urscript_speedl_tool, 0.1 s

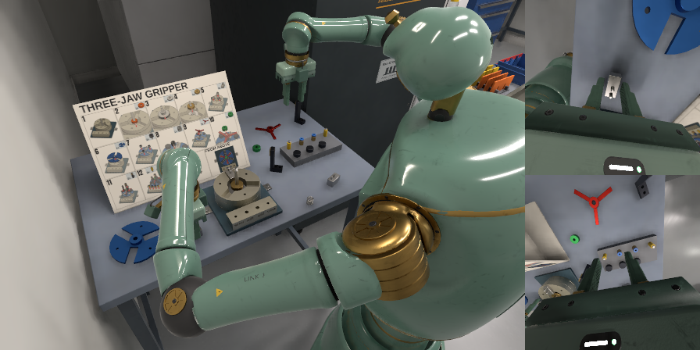R 98 512 932, 0 100 0, 89 0 45, 43. L -177 658 528, 0 100 -1, -54 1 84, 30. Base. Camera 685, 0 67 75, 100 0 0

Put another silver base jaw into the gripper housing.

speedl(in_tool([0.000, 0.000, 0.000, 0.00, 0.00, 0.00]), a=5) # right
rq_move(156) # right
speedl(in_tool([-0.004, -0.006, 0.008, 0.00, 0.00, -0.04]), a=5) # left
rq_move(254) # left
set_base([0.000, 0.000, 0.00])
